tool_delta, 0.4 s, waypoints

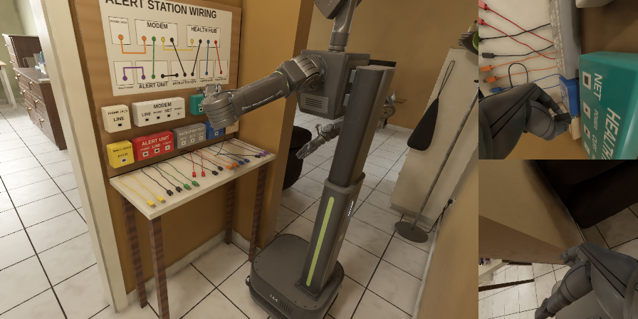R 407 568 1303, -61 33 -72, -38 68 63, 81, tips 13 -10 103, 18 89 104, 3 89 105, -11 90 102, -24 88 86. L -91 331 1217, 13 15 98, 11 -98 14, 4, tips 12 -28 104, 13 -51 105, 5 -38 52, -9 -35 47, -18 -35 43. Base. Camera 1386, 3 44 90, 100 -7 0

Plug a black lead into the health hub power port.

R500500500 L506500503502505498496t502483493i503518493m500500500r500500500l500500500 B500500500
